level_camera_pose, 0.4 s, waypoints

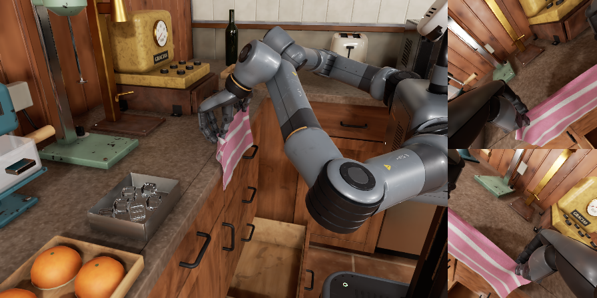R 49 334 967, 2 100 0, -96 2 29, 0, tips 16 37 124, 24 49 125, 6 49 125, -13 47 121. L -19 336 758, 2 100 0, 96 -2 -29, 0, tips 16 -37 124, 24 -50 125, 6 -50 125, -13 -47 121. Camera 1301, 0 44 90, 100 1 0
R512583492502600500404502529000t500500500i500500500m500500500r500500500 L495584440502600500596498471000t500500500i500500500m500500500r500500500

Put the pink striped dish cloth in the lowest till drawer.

R498589496511599497405511529000t506537481i498478489m500487493r499500500 L481590444511599497595489471000t506461480i498523488m500513493r499499500
